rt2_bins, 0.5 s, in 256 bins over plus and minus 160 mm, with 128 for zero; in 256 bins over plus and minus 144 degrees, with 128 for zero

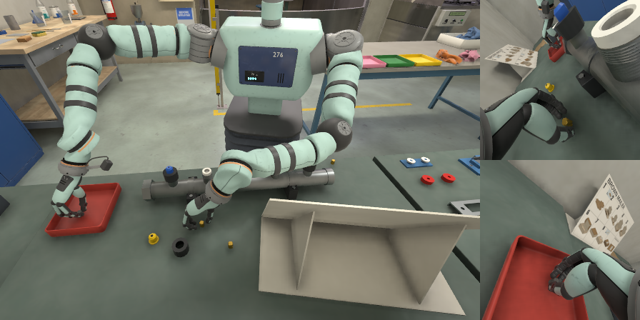R 581 -461 24, 0 0 -100, 95 -31 0, 5, tips 13 30 104, 20 46 105, 5 48 106. L 550 -117 18, 0 0 -100, -50 87 0, 24, tips 13 -21 105, 20 -58 105, 5 -58 105. Base. Camera 860 45 528, -75 -13 -65, -18 98 0

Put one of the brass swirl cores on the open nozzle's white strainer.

0 128 128 128 128 128 128 255 128 128 128 128 128 128 128 128 128 128 128 128 128 128 128 223 128 122 128 128 134 128 128 134 128 128 128 128
